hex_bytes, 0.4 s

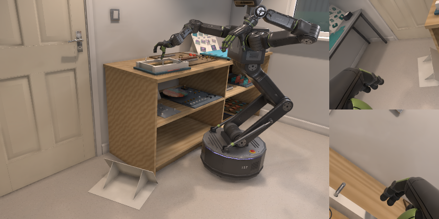R -35 327 1955, -30 89 34, -60 -45 66, 67, tips 15 6 125, 24 88 126, 6 88 126, -10 40 66, -21 39 59. L 384 197 1419, 0 100 0, 99 0 12, 96, tips 15 12 123, 21 -106 124, 4 -106 125, -13 -107 122, -28 -104 102. Base. Camera 1254, 1 37 93, 100 -3 0

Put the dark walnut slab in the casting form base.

75A8997088359415884B2800800800800800800800800800800800800800800800800800800800800800000800800800800800800800800800800800800800800800800800800
